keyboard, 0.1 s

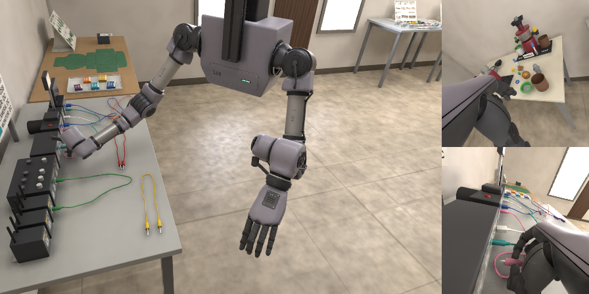R -637 868 1139, -38 92 8, 0 -8 100, 1, tips 16 34 108, 22 54 109, 5 45 63, -12 43 56, -28 40 51. L 133 635 529, 0 100 0, 49 0 87, 96, tips 15 12 123, 26 -106 124, 5 -106 125, -16 -106 122, -40 -102 103. Base. Camera 897, 4 57 82, 100 -6 0

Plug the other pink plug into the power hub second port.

R> a2 s1 q1 x1
